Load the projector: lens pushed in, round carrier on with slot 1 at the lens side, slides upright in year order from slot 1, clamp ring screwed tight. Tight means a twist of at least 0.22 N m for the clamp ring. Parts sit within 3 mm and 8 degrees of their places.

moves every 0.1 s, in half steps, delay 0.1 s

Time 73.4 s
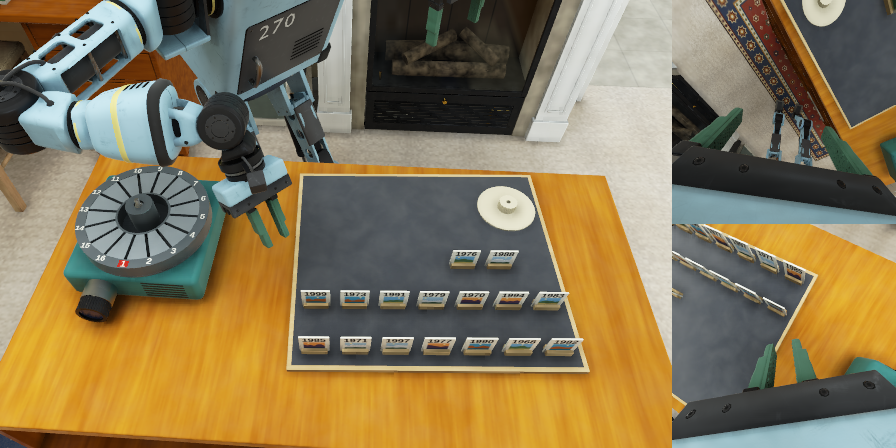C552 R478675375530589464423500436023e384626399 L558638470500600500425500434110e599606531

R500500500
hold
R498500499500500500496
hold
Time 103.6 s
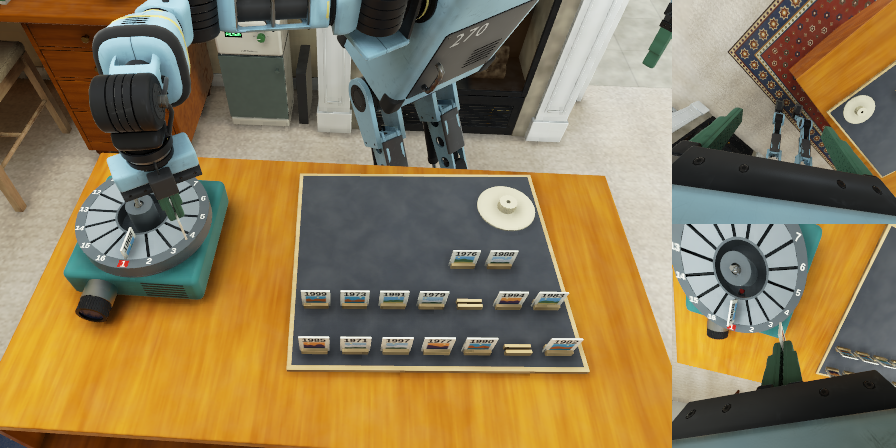C552 R435656375501600500590499543002e442614451 L654637451500600500417500445110e703606507

R424516510500520500500
R441526507500516500500
R462538504499510502500
R481544502
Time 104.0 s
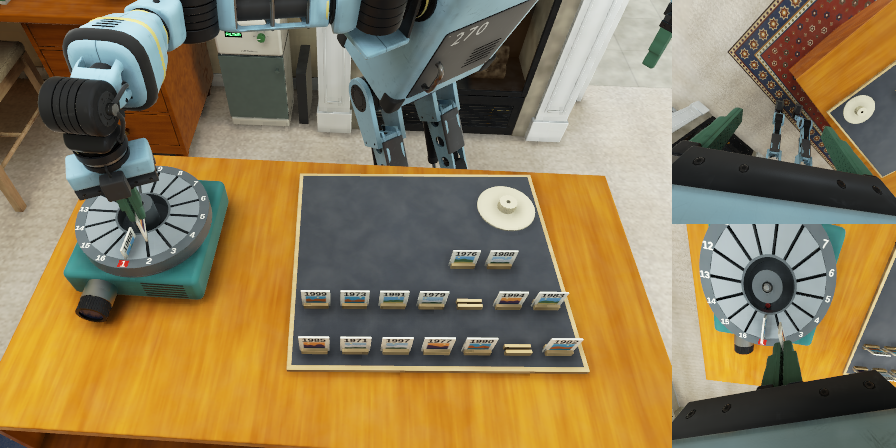C552 R423661376501600500595499532002e442614450 L654638451500600500417500445110e703606507

R494536504500502500500e498512504
R499524502
R500512500
hold
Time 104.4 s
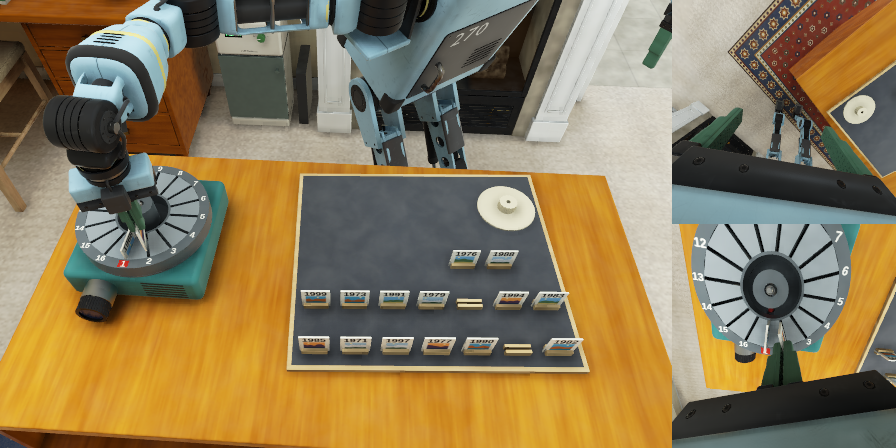C552 R421667377501600500595499531002e442616451 L654638451500600500417500445110e703606507

R502500501
hold
R500502500
R499506497
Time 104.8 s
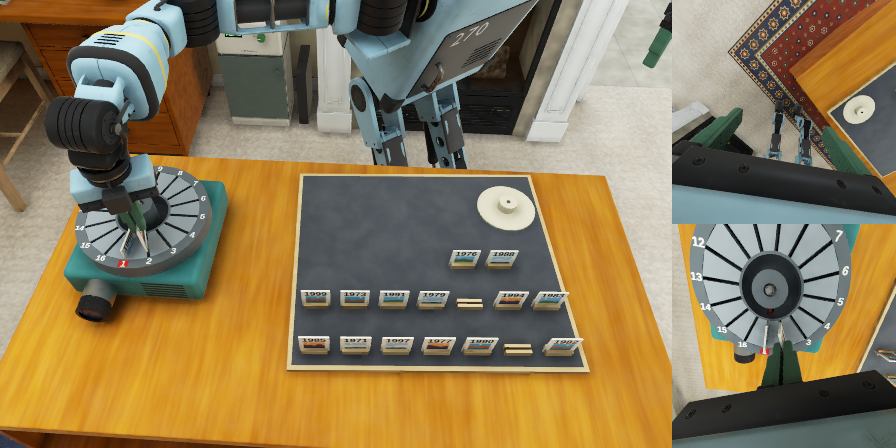C552 R421668377501600500595499531002e441616451 L654638451500600500417500445110e703606507

R500510496
R501510498
R500508500
hold
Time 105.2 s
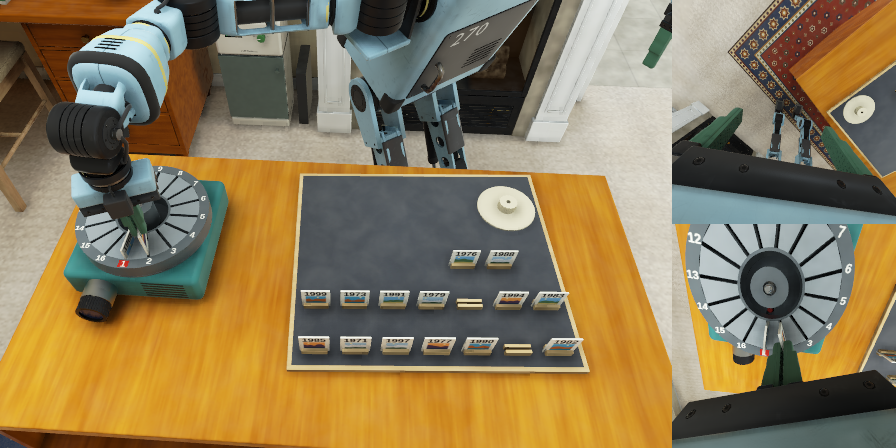C552 R421670376501600500595499531002e442616450 L654638451500600500417500445110e703606507

hold
hold
R500502500499500502500
hold
R500504500
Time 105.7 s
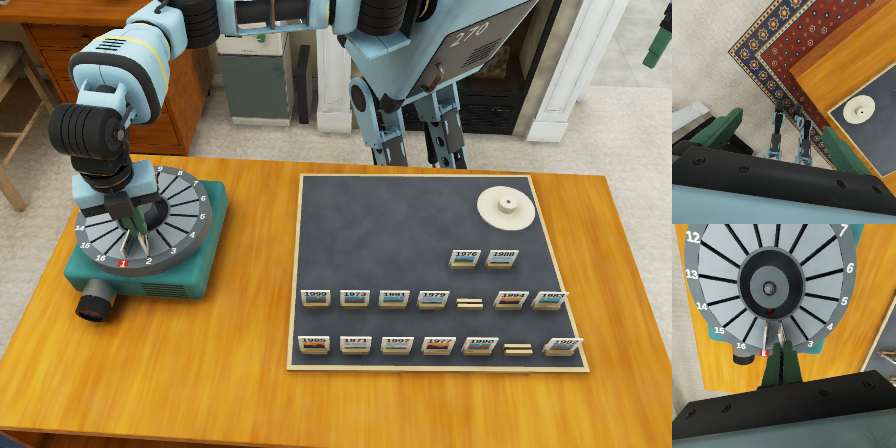C552 R421670376500600500595500531002e442616451 L654638451500600500417500445110e703606507

R500508500
R500510500
R500510500
R502510501
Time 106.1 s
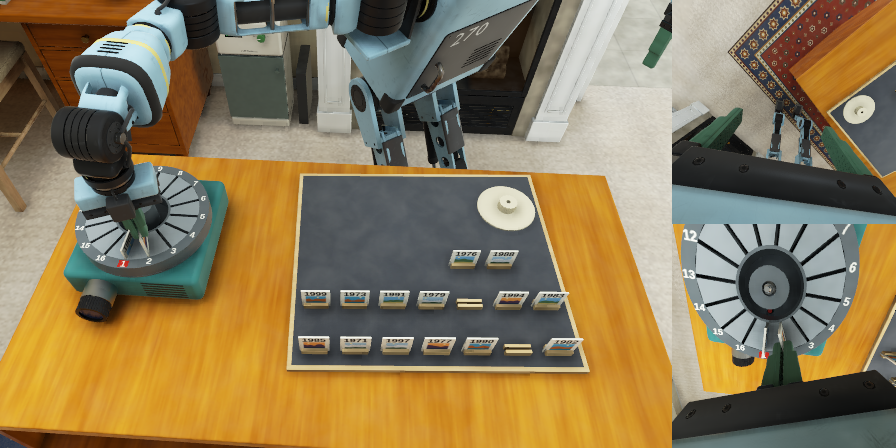C552 R421672376500600500595500531002e442616451 L654638451500600500417500445110e703606507

R502510501
R502510501
R501510498
R501510498
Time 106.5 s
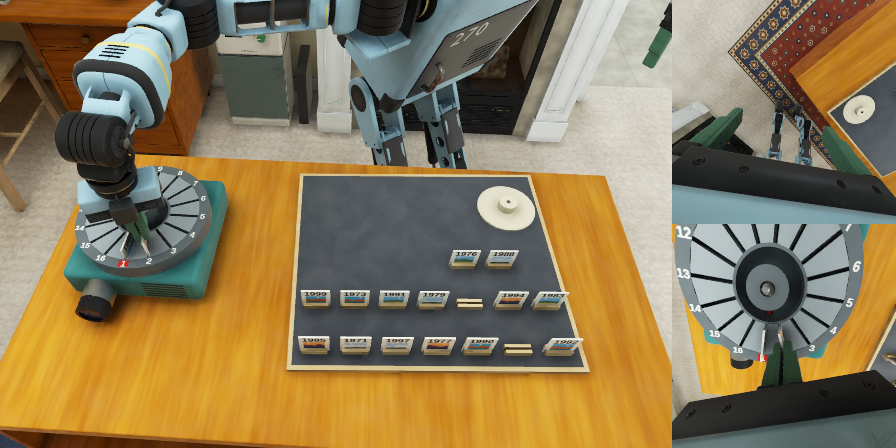C552 R421674376500600499595501531002e441616451 L654638451500600500417500445110e703606507

R502512501
R502510501
R500508500
R500506500
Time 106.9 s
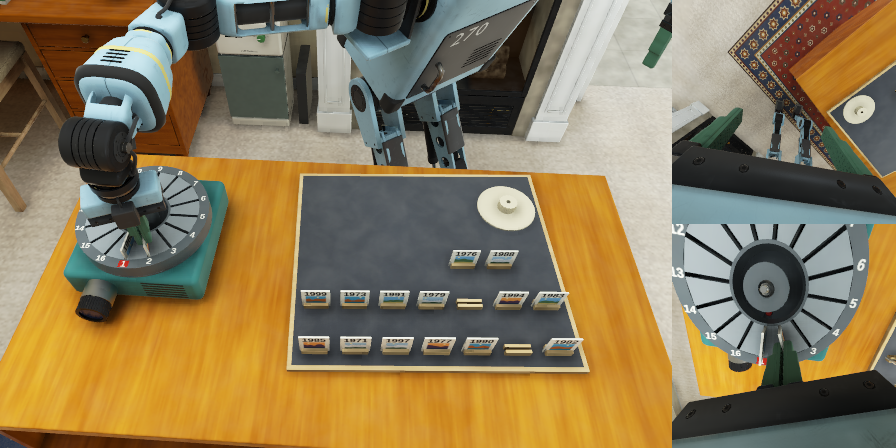C552 R422676376500600499595501531002e441616451 L654638451500600500417500445110e703606507

R500504500
R502502501
hold
hold
R500500500500500500515
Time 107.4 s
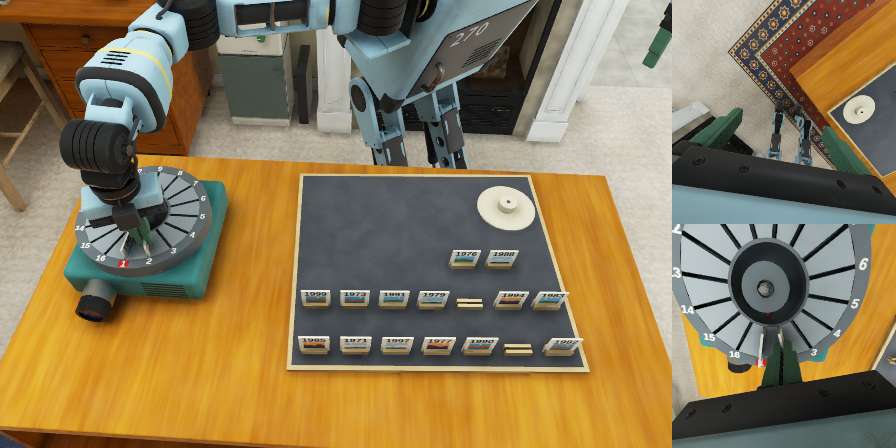C552 R422677376500600499595501531002e441617451 L654638451500600500417500445110e703606507

R500500500500500500508
hold
hold
hold
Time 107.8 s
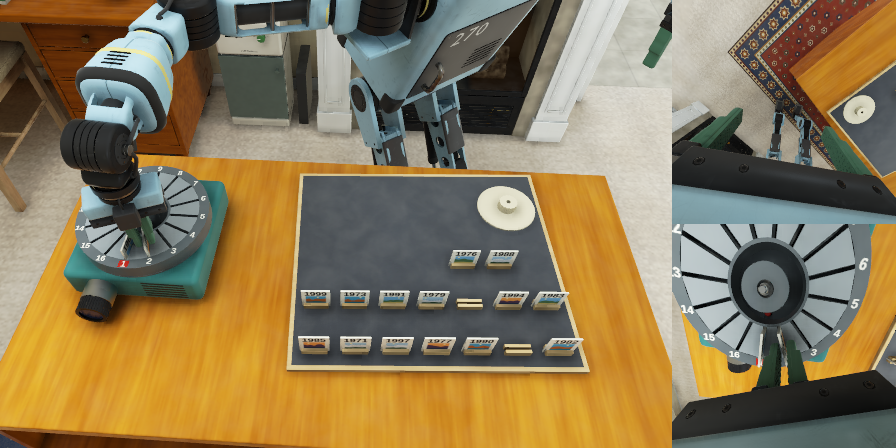C552 R422677376500600499595501531010e441617451 L654638451500600500417500445110e703606507

hold
R500490500
R502476501
R502460501500498500500e499500502
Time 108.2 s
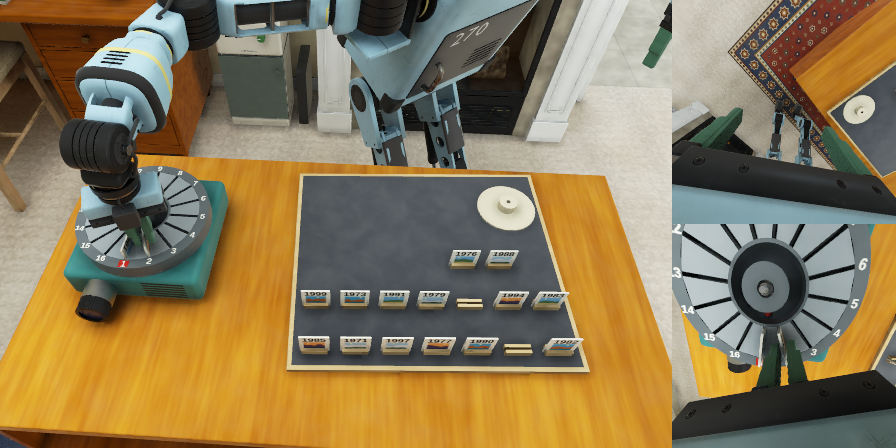C552 R422676376500600499595500531010e441616451 L654638451500600500417500445110e703606507

R506446496501496498504
R520446490500492500500
R540456481500484500500
R562476472500476500500
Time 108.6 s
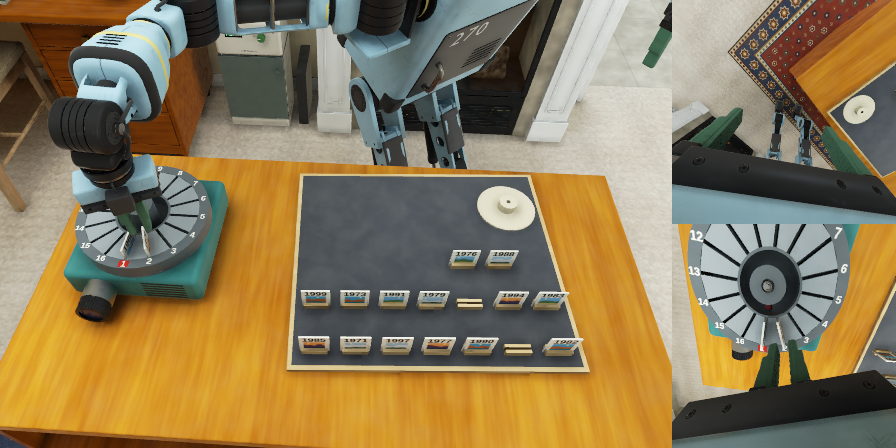C552 R424666375500600499594500534014e442615451 L654638451500600500417500445110e703606507

R578494467500470500500
R587506462500466500500e508510469
R588508460500464500505
R586508459500464500500
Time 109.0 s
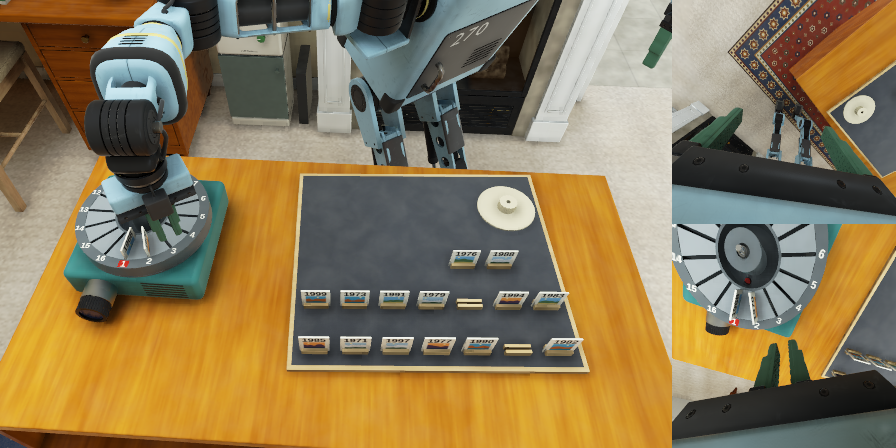C552 R439663369500600499585501553014e443615446 L654638451500600500417500445110e703606507

R586508459501466498500
R585508461503466499500
R584506463500464500500
R584512463500464500500
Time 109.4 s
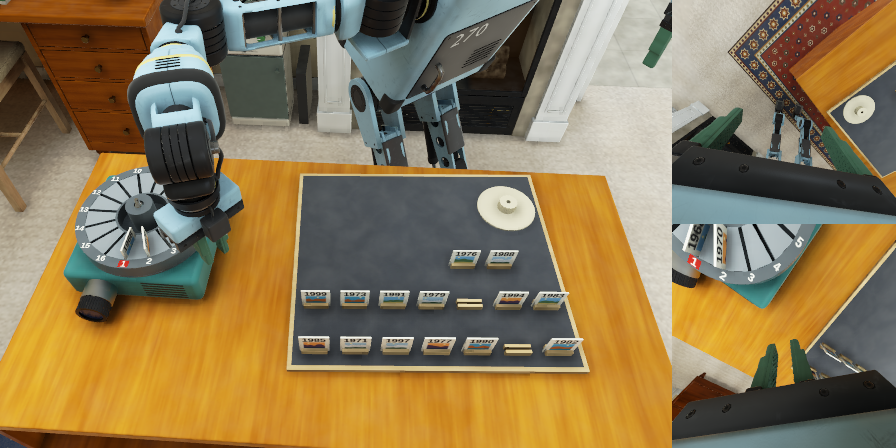C552 R458665360500600500568500573019e447617436 L654638451500600500417500445110e703606506

R586518464500466500503
R586520464500466500500
R584520463500466500496
R584522463500466500500
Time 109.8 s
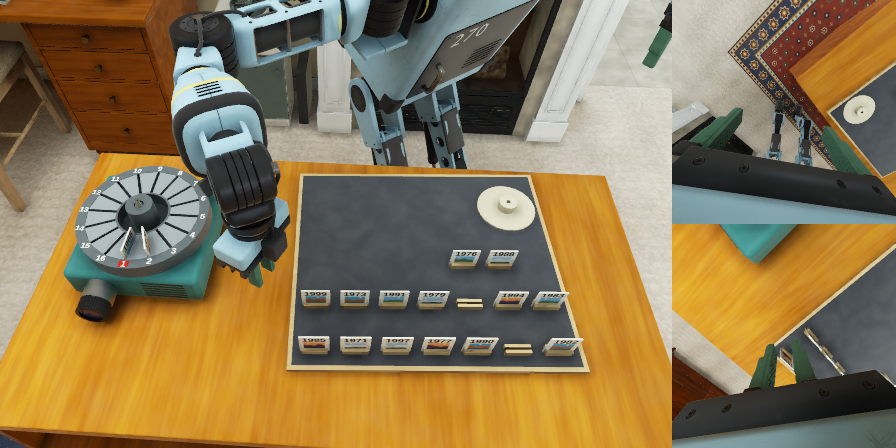C552 R476668352500600500546500589022e452619425 L654638451500600500417500445110e703606506

R584524465500466500500
R584522465500466500500
R582522464500466500500
R574528467500468500500e543512456
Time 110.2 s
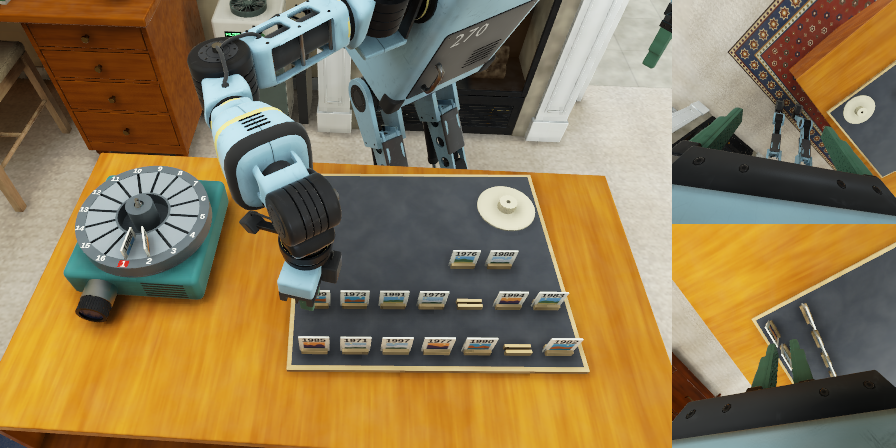C552 R495673345500600501522500598018e461623413 L654638451500600500417500445110e703606506

R561536474498474499500
R543542481498482499500
R528550489500488500500
R512544497
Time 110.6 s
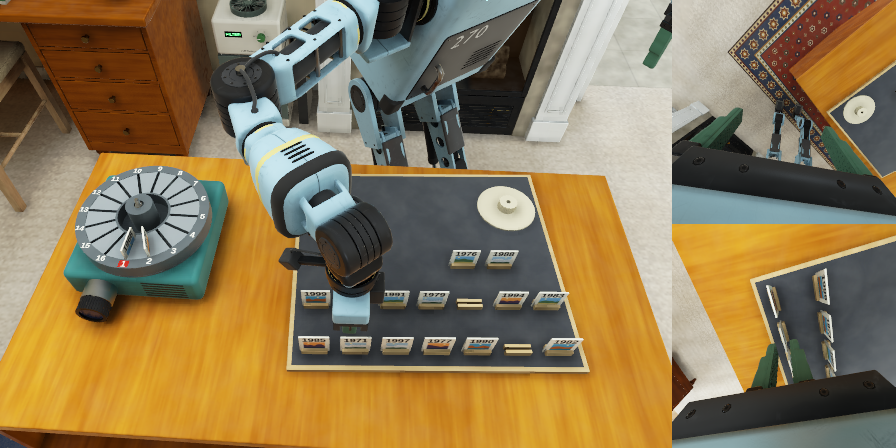C552 R509682339500600500501500600018e471627405 L654638451500600500417500445110e703607506

R506530501
R501514503
hold
hold
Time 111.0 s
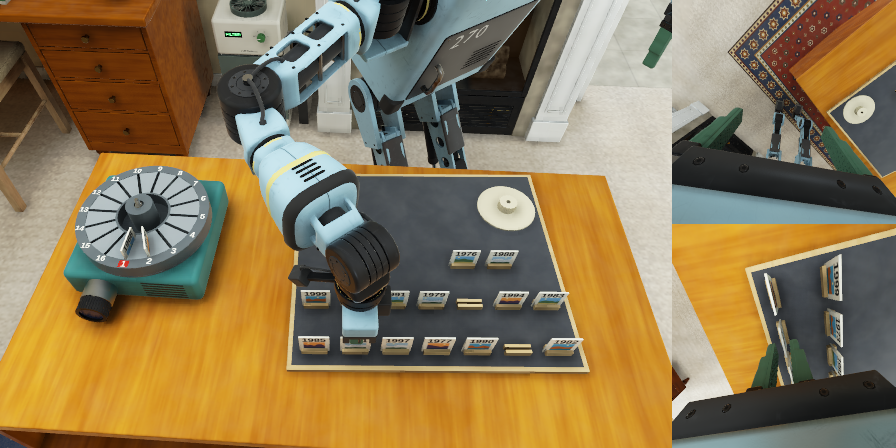C552 R510687338499600500500500600018e471628404 L654638451500600500417500445110e703607506

hold
R502510496500500500503
R503518495498500499495
R502522496
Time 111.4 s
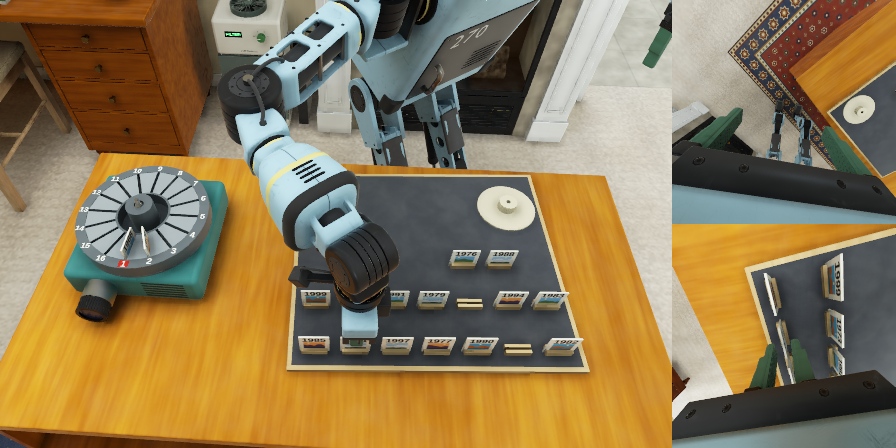C552 R510689338500600500500500600020e471628404 L654638451500600500417500445110e703607506

R500520500
R502520501
R500516500
R500510500
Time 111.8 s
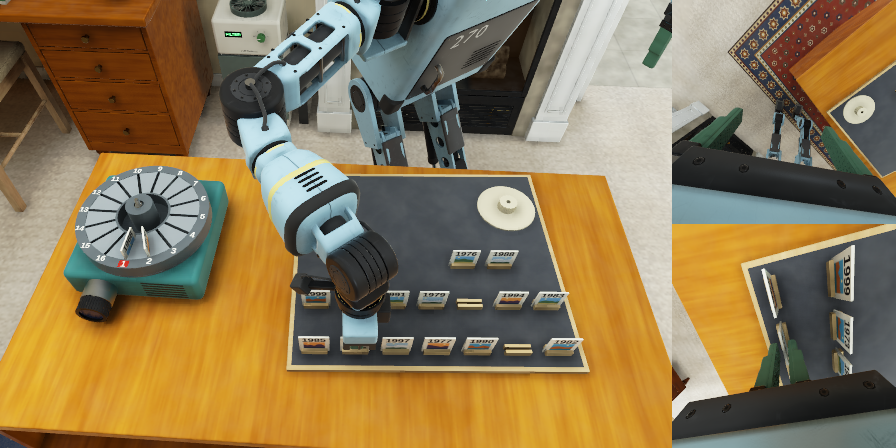C552 R511693338500600500500500600013e471629404 L654638451500600500417500445110e703607506

R500504500500500500503
R500500500
R500500500500500500484
hold
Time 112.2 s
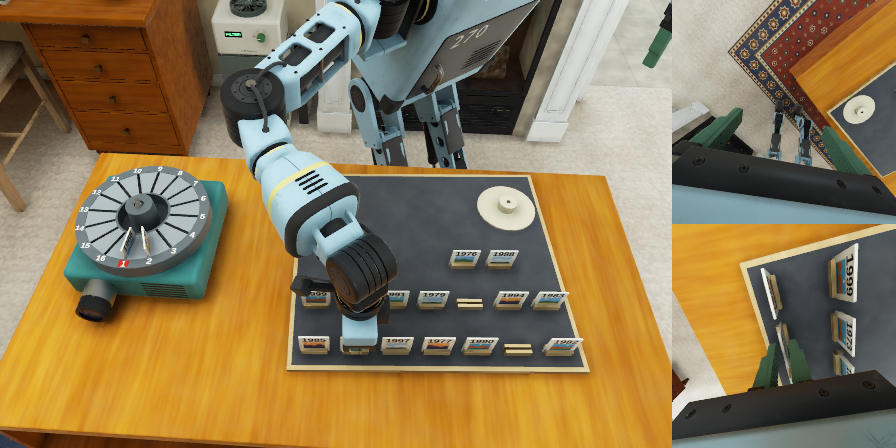C552 R510694338500600500500500600016e472630404 L654638451500600500417500445110e703607506

hold
hold
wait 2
R501490498
R503478499
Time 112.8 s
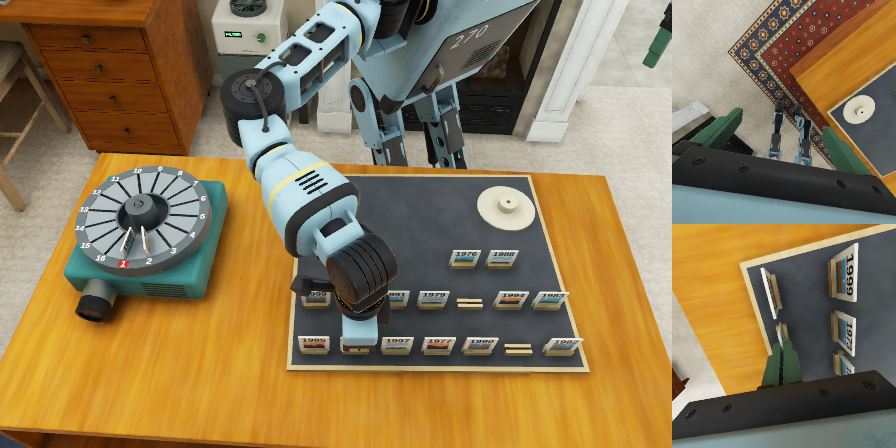C552 R510694338500600500500500600002e472630404 L654638451500600500417500445110e703607506

R500456500
R497438501500500500500
R494426504
R490424506500504500500
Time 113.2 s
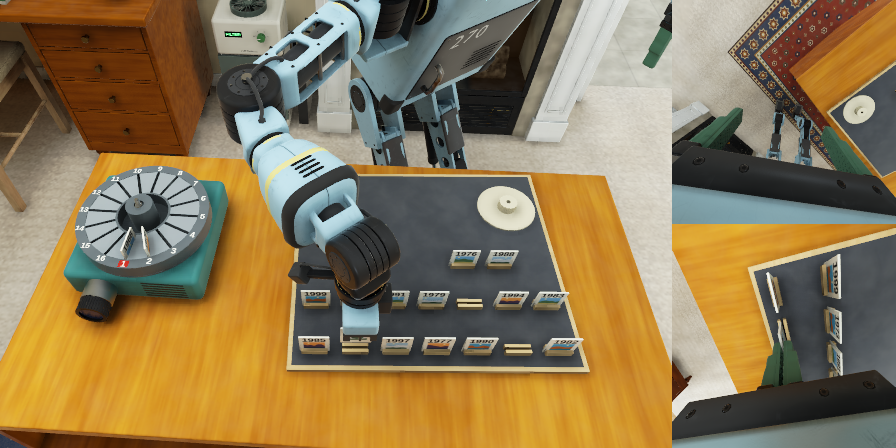C552 R510683338500600500500500600002e471628404 L654638451500600500417500445110e703607506

R476430513500508500500
R459442520502512501500
R441458530502516501500
R430470535500522500500
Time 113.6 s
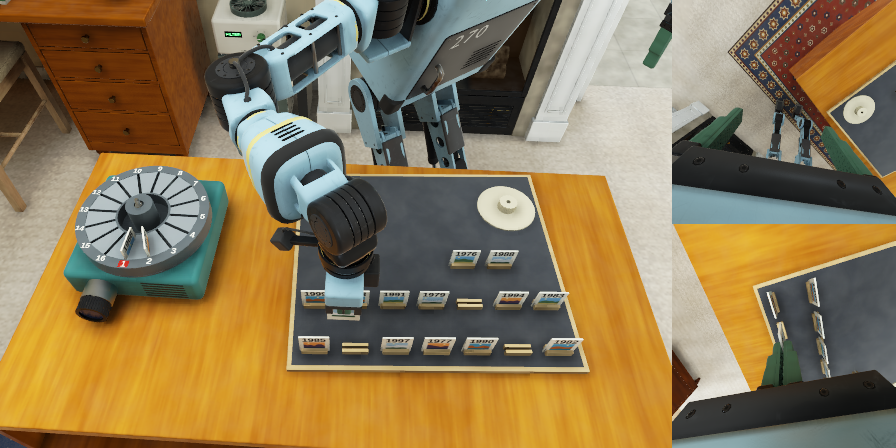C552 R504669341500600500507500600002e467624407 L654638451500600500417500445110e703607506

R422476538500524500500
R417480538503524499500
R417482540503524499500
R417482544500524500500
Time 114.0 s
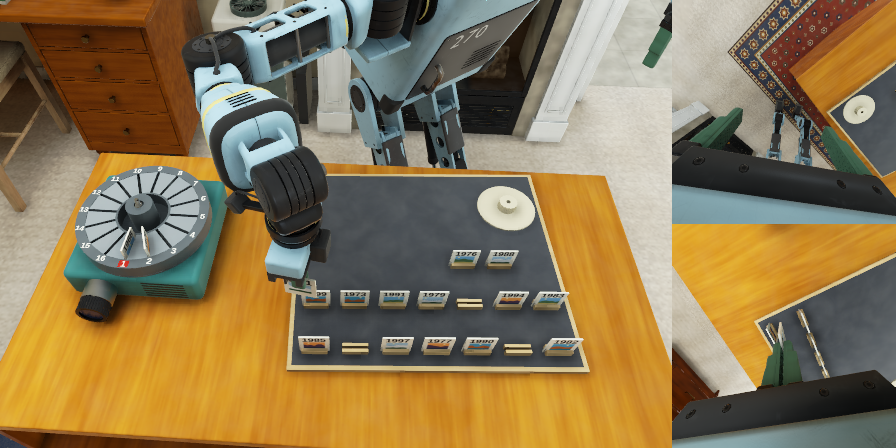C552 R487664349500600500525500597002e457622418 L654638451500600500417500445110e703607506

R418482545500524500500
R420480546500526500500
R419480548502526501500
R418480547502524501500
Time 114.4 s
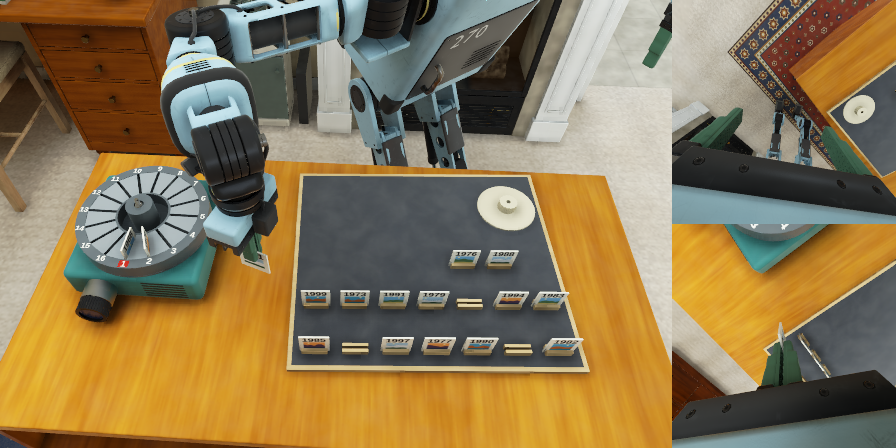C552 R469660359500600500542500591002e449619431 L654638451500600500417500445110e703607506

R418484545500524500500
R420488542500524500500e480498550
R420490542500524500500
R421494540502524501500
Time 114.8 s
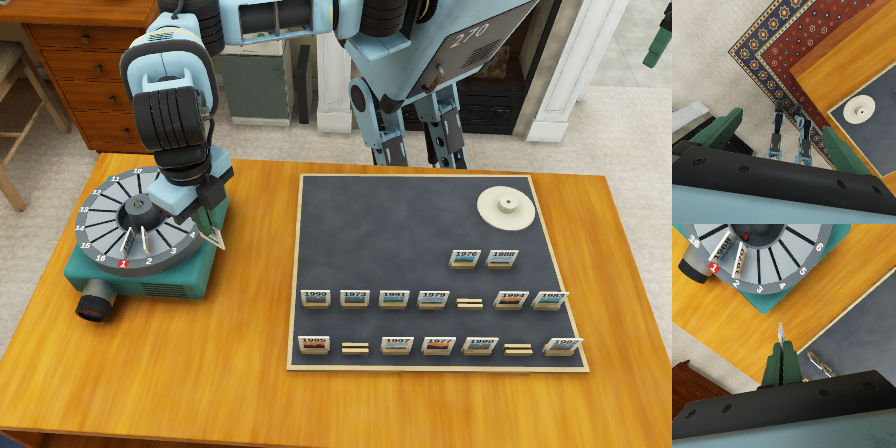C552 R451657369501600500558500581002e444617443 L654638451500600500417500445110e703606506

R419500539502524501500
R423500536499524502500
R433514534499520502500e493504532
R447528528502516501500
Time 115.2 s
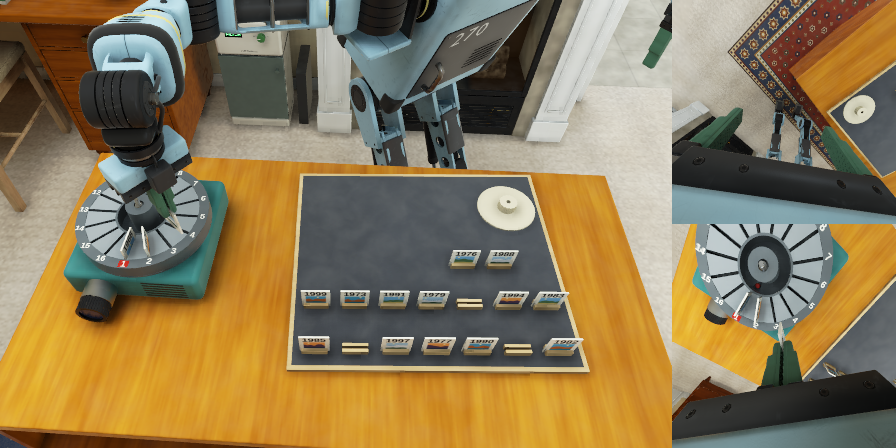C552 R435657377500600500572500570002e441615451 L654638451500600500417500445110e703606507

R467542518500510500500
R480548508500506500500
R492542503
R498528499
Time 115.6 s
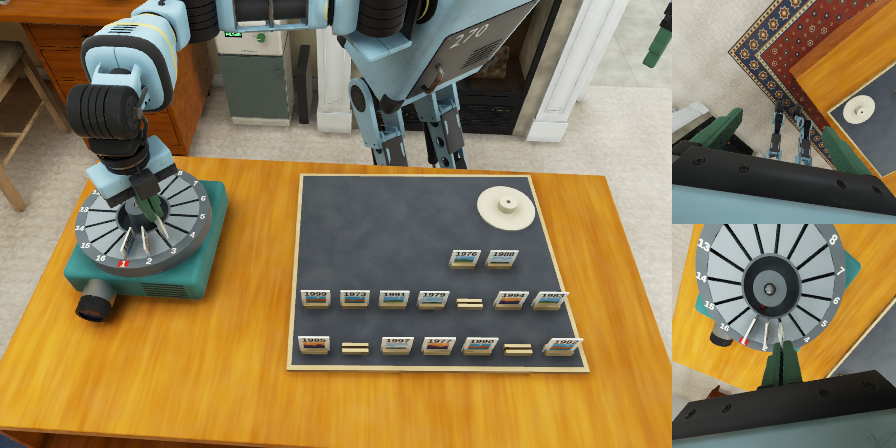C552 R428666380500600501576499565002e441617455 L654638451500600500417500445110e703606506

hold
hold
R500500500
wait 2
R498506499
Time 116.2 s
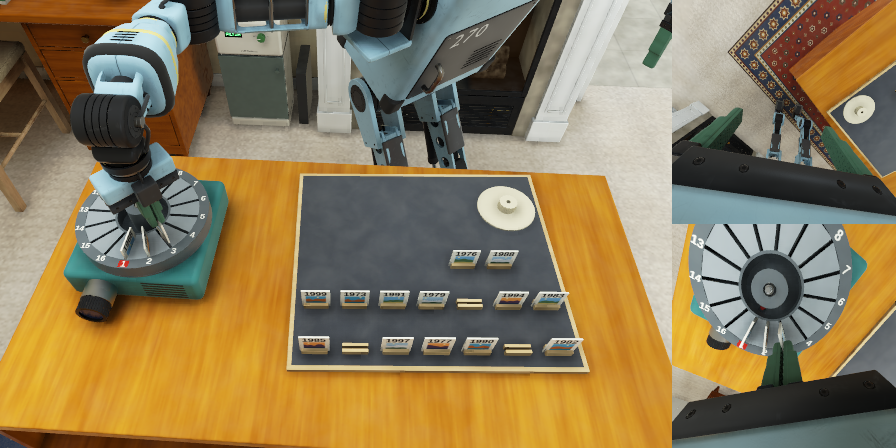C552 R428668380500600501576499565002e441617456 L654638451500600500417500445110e703607506

R499510497
R501510498
R501508498
hold
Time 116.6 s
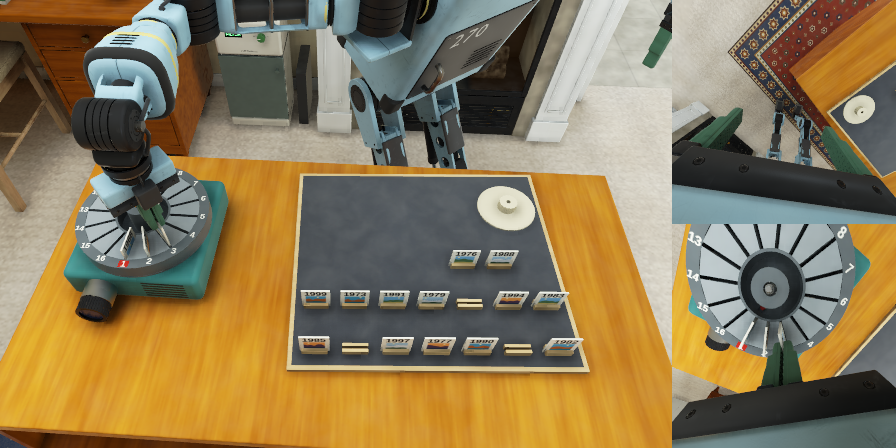C552 R428670380500600501576499565002e441617455 L654638451500600500417500445110e703607506

hold
hold
R502500501498500499500
R502502501
hold
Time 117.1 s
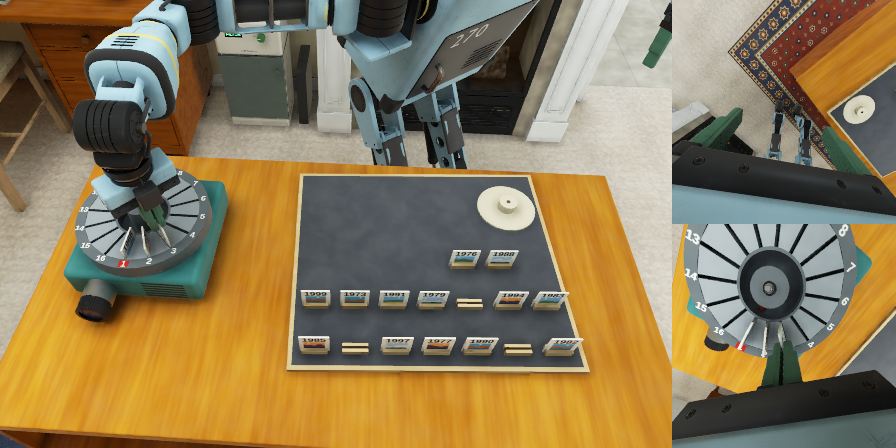C552 R428670380500600500576499565002e441617456 L654638451500600500417500445110e703607506

hold
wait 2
R498500499501498503500
hold
hold
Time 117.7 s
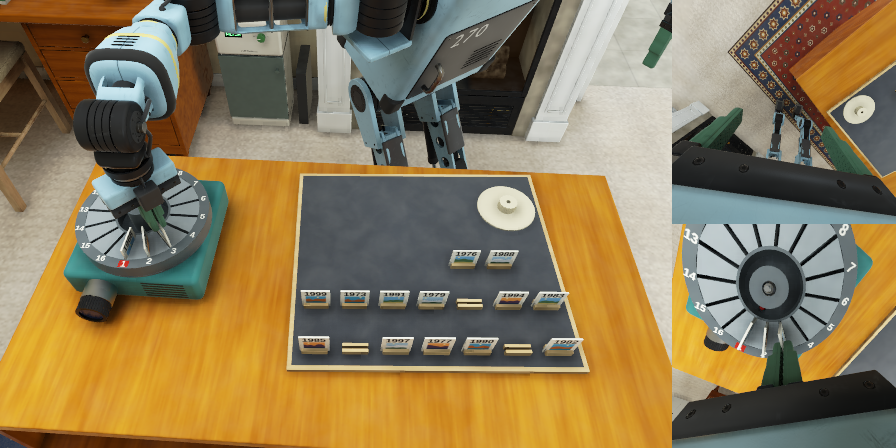C552 R428671380500600500576500565002e441617456 L654638451500600500417500445110e703607506

hold
R502502501
R501504503501502498500
hold
R500502500
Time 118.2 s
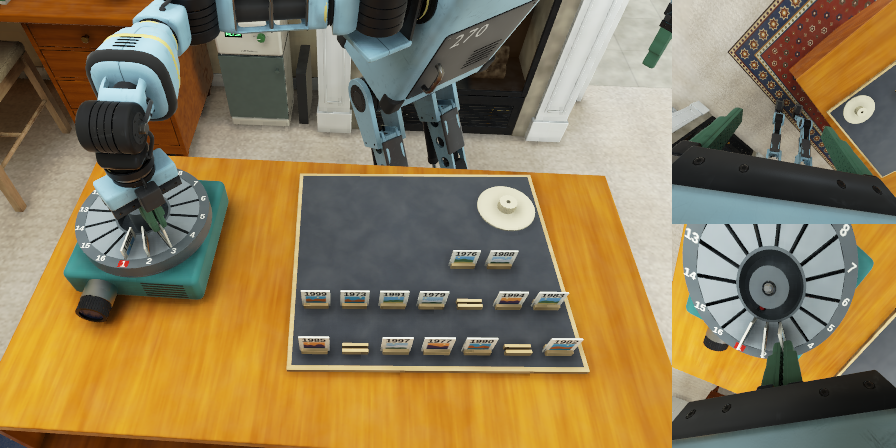C552 R428671380500600501576500565002e441617456 L654638451500600500417500445110e703607506

R500504500e499508502
R500506500
R500510500
R500512500
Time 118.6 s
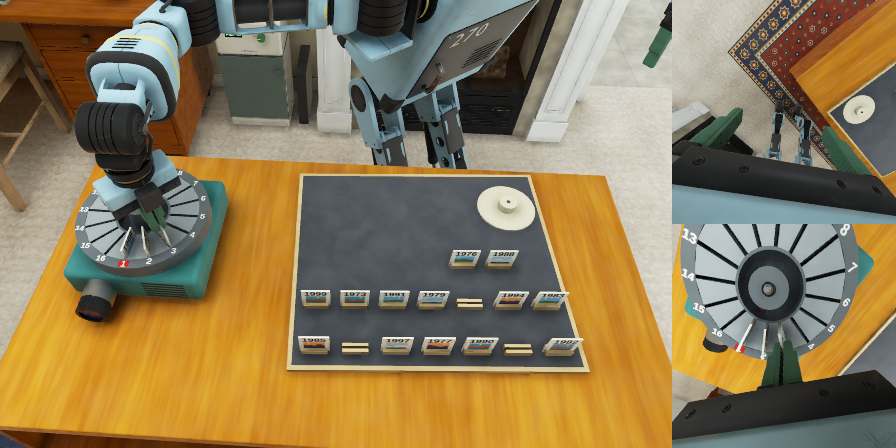C552 R428672380500600501576500565002e440618456 L654638451500600500417500445110e703606506

R501512498
R500510500
R500510500
R500512500
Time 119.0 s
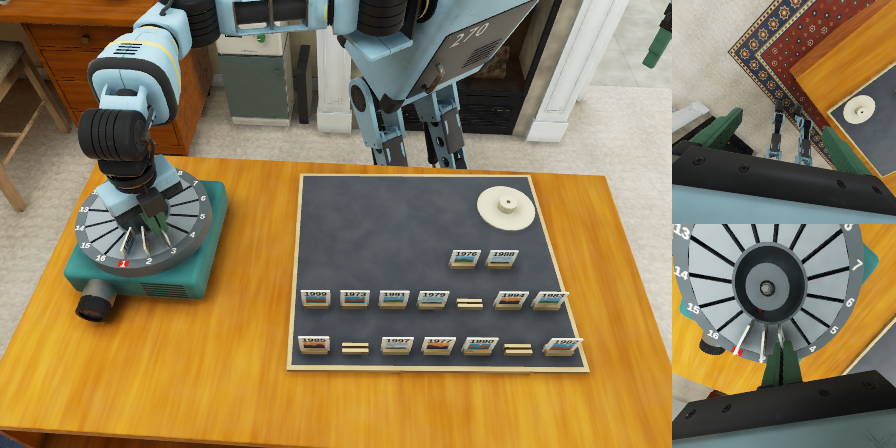C552 R428674380500600501576499565002e440619455 L654638451500600500417500445110e703606507

R500512500
R500510500
R500508500
R500506500
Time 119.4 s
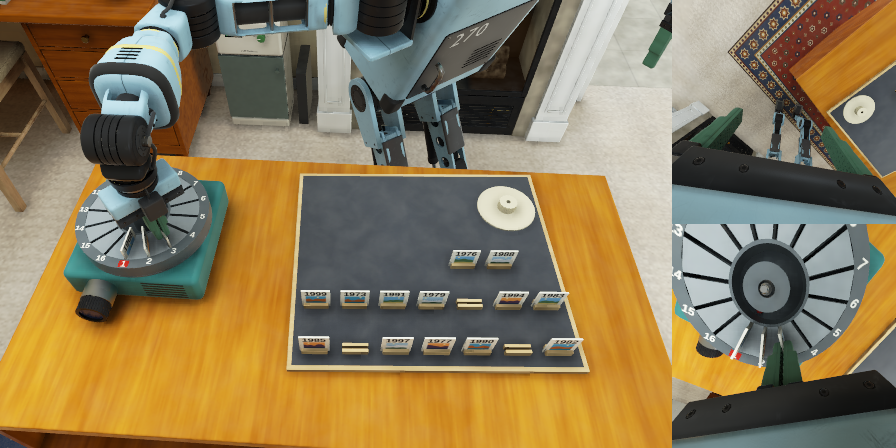C552 R428677380500600501576499565002e440619455 L654638451500600500417500445110e703606507

hold
R500500500
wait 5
R500500500500500500515
R500500500500500500508
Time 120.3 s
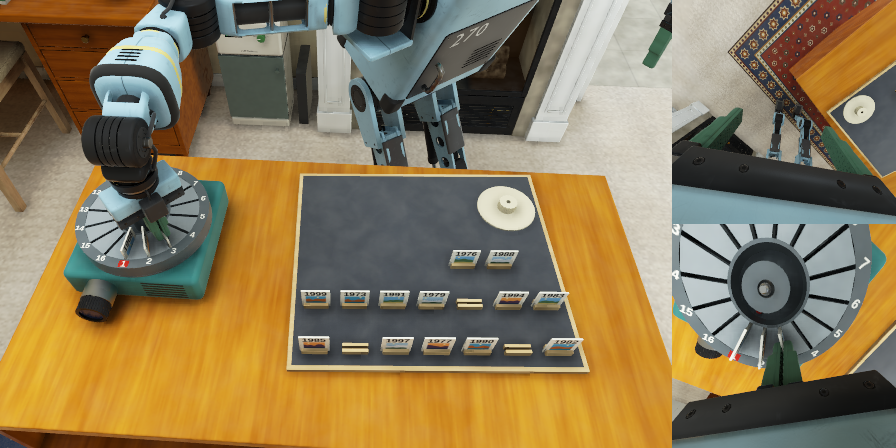C552 R428677380500600501576499565002e440619455 L654638451500600500417500445110e703606507

hold
hold
hold
hold
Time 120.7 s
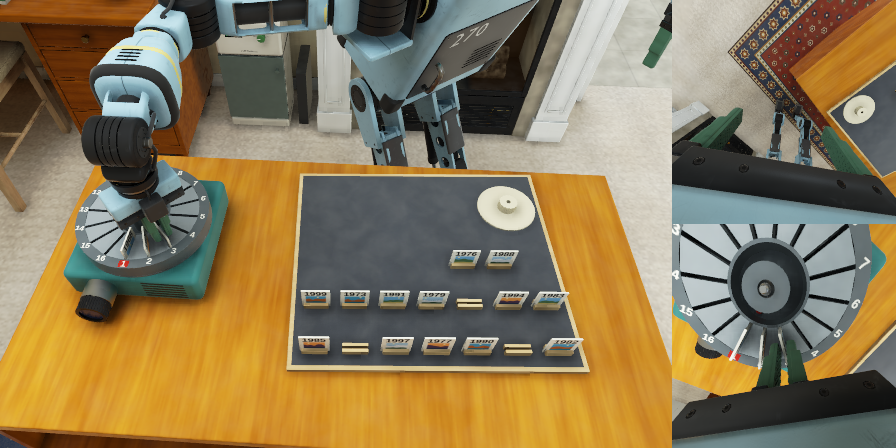C552 R428677380500600501576499565010e440619455 L654638451500600500417500445110e703606506

R500490500
R500476500
R503460499
R505448498500498500504
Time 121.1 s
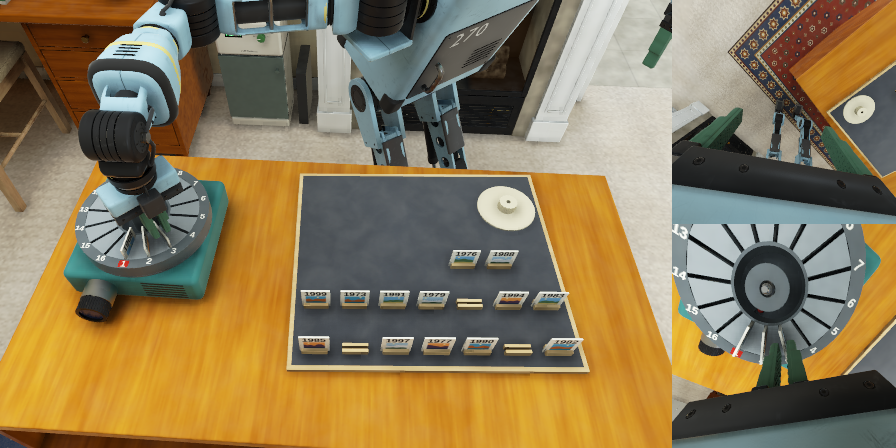C552 R428674380500600501576499565010e440618456 L654638451500600500417500445110e703606506

R520448494500494500500
R541458489500488500503
R563474479500482500500e503502484
R579490474500476500505
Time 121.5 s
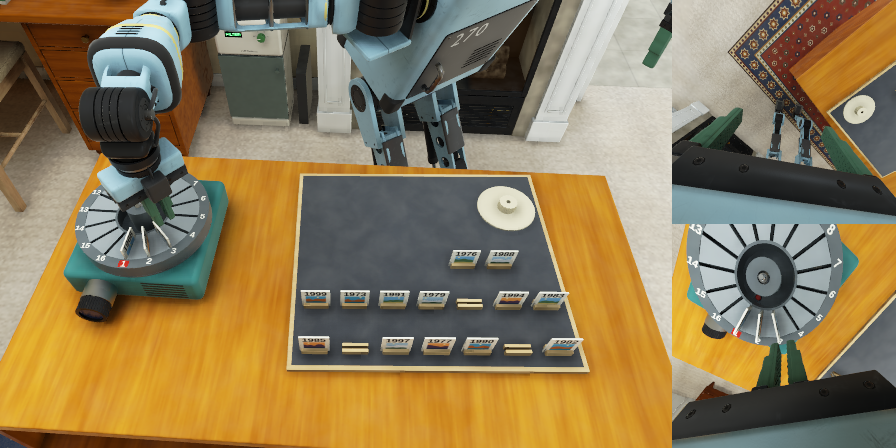C552 R434664378500600500572500570013e441616455 L654638451500600500417500445110e703606506

R586502477500474500500
R591506482500472500500
R593510482500472500500
R592512480501472498500e508510464
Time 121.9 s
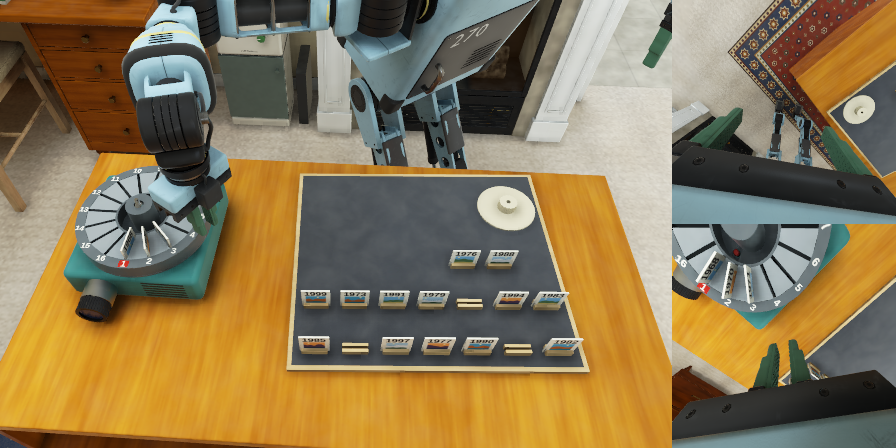C552 R453664373500600500557500582015e442616450 L654638451500600500417500445110e703606506

R589516476501474498500
R585520475500474500506
R589522476500472500500
R592518475500472500500
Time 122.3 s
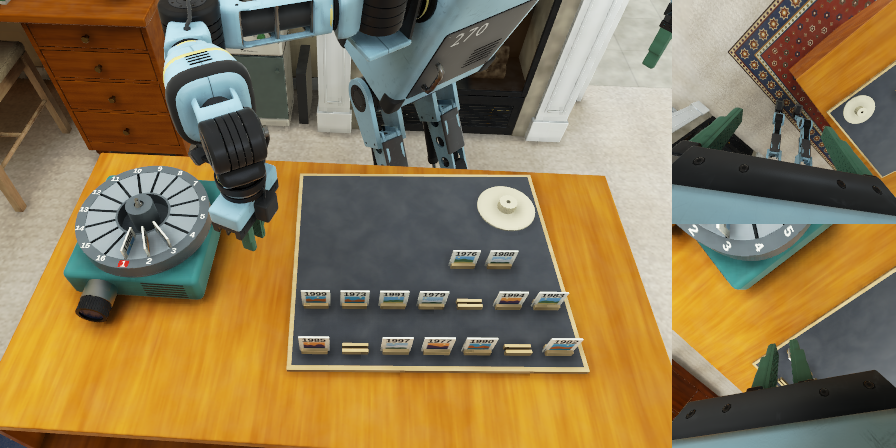C552 R472668369499600501539500592021e444618441 L654638451500600500417500445110e703606507

R592518475500474500497
R587518475499474497500
R586520477499472497500
R587524480500474500500
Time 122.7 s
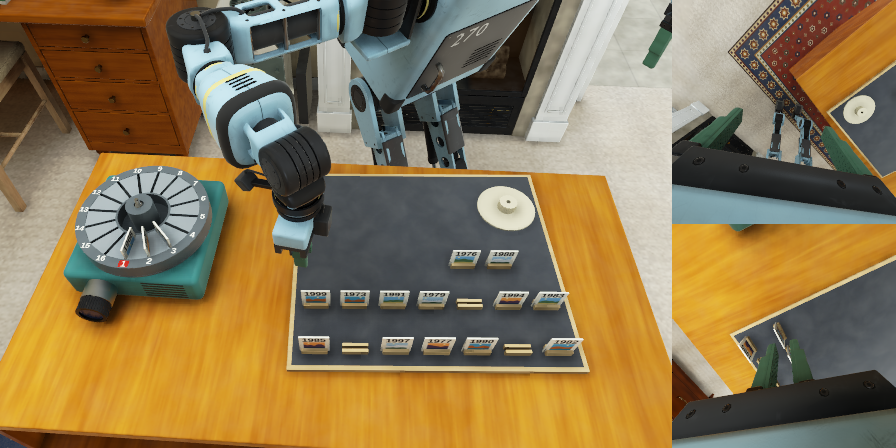C552 R492672363500600500519500598018e449619430 L654638451500600500417500445110e703606507

R579532483500476500500
R569540486500480500500
R546546491500486500500
R528548493500492500500
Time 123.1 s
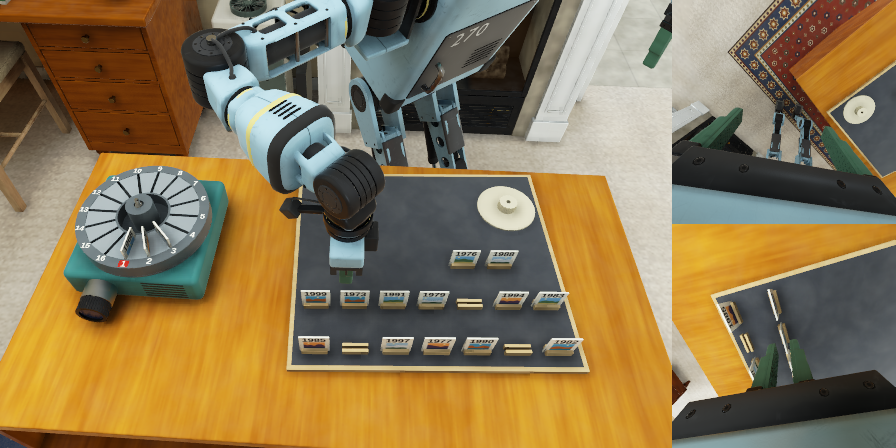C552 R508679360499600501503499600018e457622419 L654638451500600500417500445110e703606507

R512540494498496499500
R504528495
R501514498
R500504500
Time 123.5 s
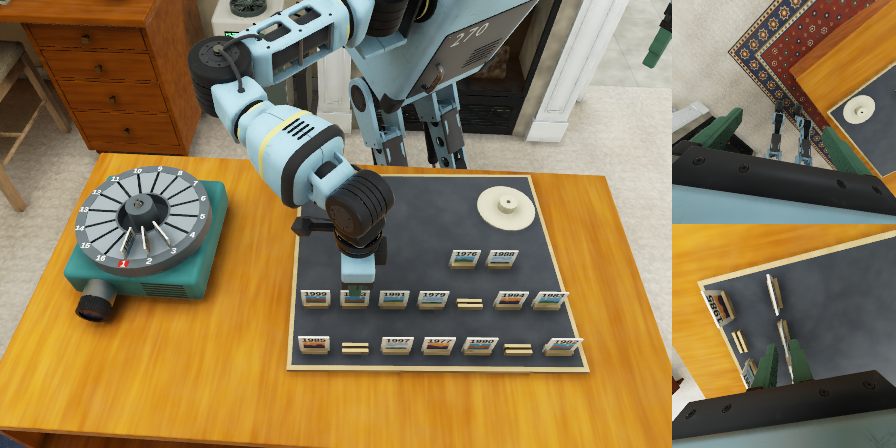C552 R510687359500600500500500600018e459624416 L654638451500600500417500445110e703606507

hold
hold
R504510502500500500503
R505518503500500500495
R504522502
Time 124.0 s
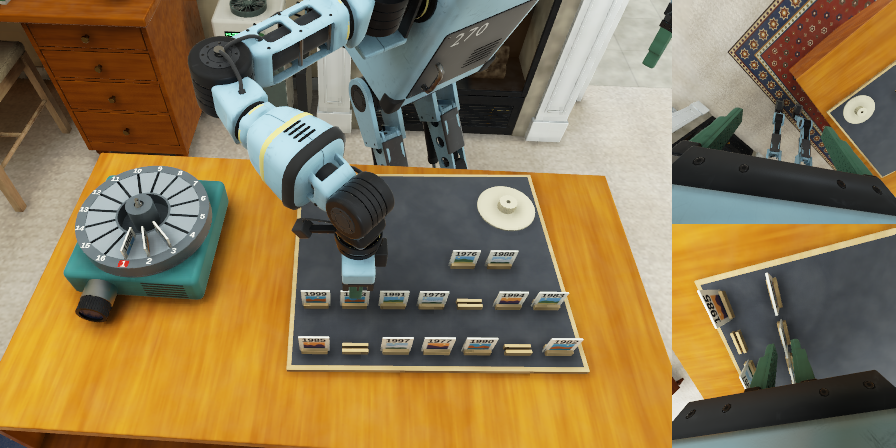C552 R511689359500600500500500600020e459624416 L654638451500600500417500445110e703606507

R500522500500500500497
R500520500
R500514500
R498508499
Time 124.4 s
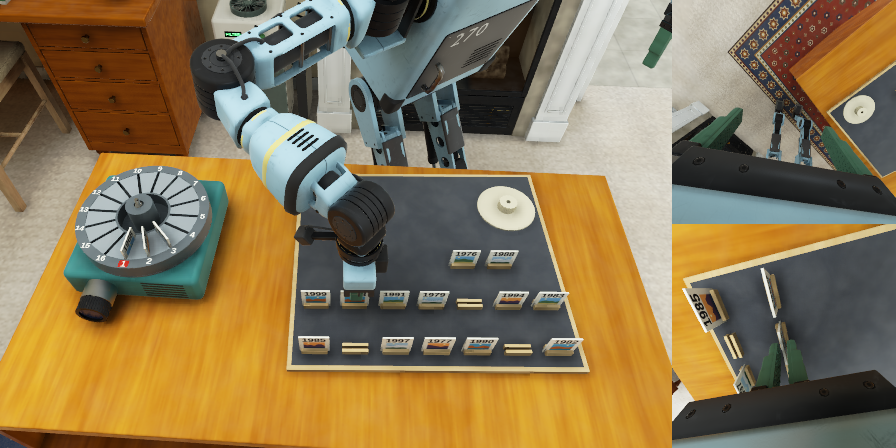C552 R511693359500600500500500600011e460625415 L654638451500600500417500445110e703606507

hold
hold
R500500500500500500489
hold
